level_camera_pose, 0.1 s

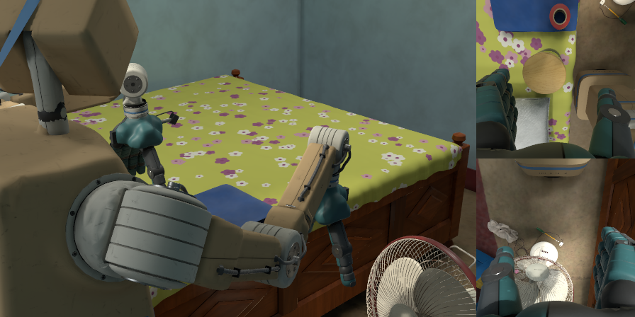R 152 714 1099, -8 99 -7, -61 0 79, 156, tips 0 -96 181, 43 93 184, 14 93 184, -14 93 184, -43 93 184. L -263 622 1332, 0 100 0, 62 0 -79, 156, tips 0 97 180, 43 -93 183, 14 -93 183, -14 -93 183, -43 -93 183. Camera 854, -1 39 92, 100 3 0
R538678525492599493439500579156t500500500i500500500m500500500r500500500l500500500 L434655583500600500562500421156t500500500i500500500m500500500r500500500l500500500

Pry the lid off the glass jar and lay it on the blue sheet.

R538682525491599493439500579156 L434657583
